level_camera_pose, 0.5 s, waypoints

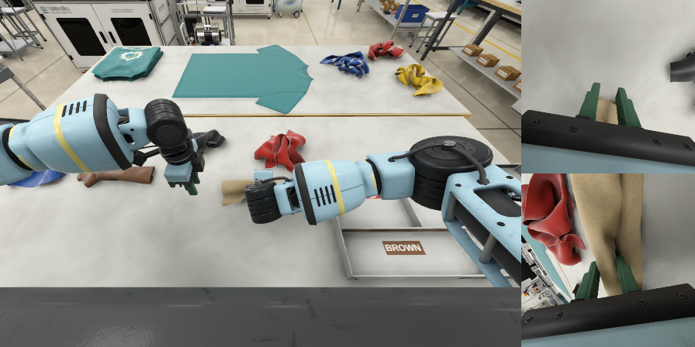R 7 514 354, 0 72 69, -1 69 -72, 27. L -180 454 312, 0 100 0, -1 0 100, 26. Base. Head 0 52. Camera 1360, 0 79 62, 100 0 0
R502628338500572569499569428027 L455613328500600500499500600026 B500500500 E500500

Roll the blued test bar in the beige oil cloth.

R501628338500577564499564423042
